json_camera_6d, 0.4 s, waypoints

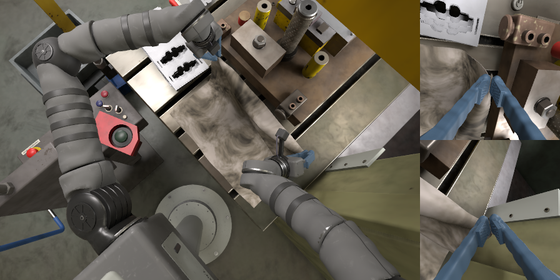R 304 49 756, 75 -16 65, 66 1 -75, 1. L 16 -285 814, 22 -2 97, 70 -69 -18, 1. Camera 947, 0 -19 -98
{"right": {"position": [0.304, 0.049, 0.756], "rotation": [-0.113, -0.987, -0.112, 0.656, 0.011, -0.755], "gripper": 0.001}, "left": {"position": [0.016, -0.285, 0.814], "rotation": [-0.677, -0.723, 0.139, 0.701, -0.690, -0.178], "gripper": 0.001}}

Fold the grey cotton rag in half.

{"right": {"position": [0.306, 0.039, 0.710], "rotation": [-0.119, -0.989, -0.087, 0.664, -0.014, -0.747], "gripper": 0.004}, "left": {"position": [0.016, -0.288, 0.799], "rotation": [-0.677, -0.723, 0.139, 0.701, -0.690, -0.178], "gripper": 0.002}}
